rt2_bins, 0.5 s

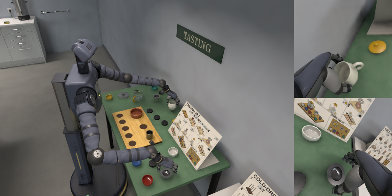R 543 -436 60, 0 0 -100, 100 1 0, 86, tips 15 -4 124, 21 97 126, 4 97 125, -12 98 122, -28 98 106. L 729 239 83, 0 0 -100, -95 32 0, 65, tips 16 -8 125, 24 -88 125, 6 -88 125, -10 -41 57, -21 -41 52. Base. Camera 324 -1249 1186, 9 82 -56, 99 -11 0

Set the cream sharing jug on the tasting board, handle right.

0 128 128 128 128 128 128 27 128 128 128 128 128 128 128 128 128 128 128 128 128 128 128 93 102 158 129 128 150 122 128 125 127 128 129 128 128 130 127 127 127 127 128 128 128 128 128 128
